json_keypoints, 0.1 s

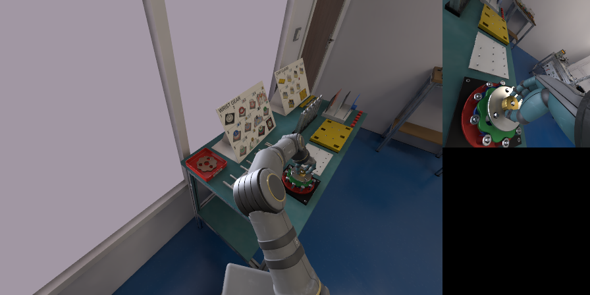R 566 -69 888, 0 0 -100, 35 -94 0, 24, tips 10 21 104, 21 57 105, 5 58 105. Base. Camera 21 176 1481, 72 15 -68, 20 -98 0
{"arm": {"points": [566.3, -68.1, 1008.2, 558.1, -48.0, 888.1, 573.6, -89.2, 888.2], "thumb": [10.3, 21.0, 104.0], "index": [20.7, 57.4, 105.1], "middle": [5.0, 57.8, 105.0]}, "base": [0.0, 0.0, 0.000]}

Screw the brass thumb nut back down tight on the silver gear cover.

{"arm": {"points": [566.6, -68.0, 1007.9, 560.8, -53.9, 887.8, 571.4, -82.9, 887.9], "thumb": [9.3, 20.9, 104.1], "index": [20.6, 58.5, 105.1], "middle": [5.1, 58.8, 105.0]}}
